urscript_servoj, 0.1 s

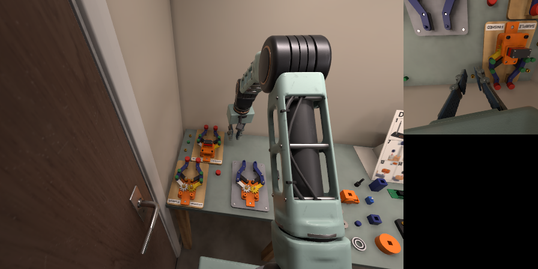R joints -8 50 -1 85 3 38 -9, 629 84 877, 12 3 -99, -24 97 0, 24. Torso joints 400. Base. Camera -1 147 1536, 68 10 -73, 14 -99 0
servoj([-0.1462, 0.8745, -0.0230, 1.4850, 0.0577, 0.6547, -0.1541])
rq_move(211)
set_torso([0.400])
set_base([0.000, 0.000, 0.0000])

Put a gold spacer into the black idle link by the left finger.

servoj([-0.1916, 0.9321, -0.0768, 1.3814, 0.0885, 0.6851, -0.0092])
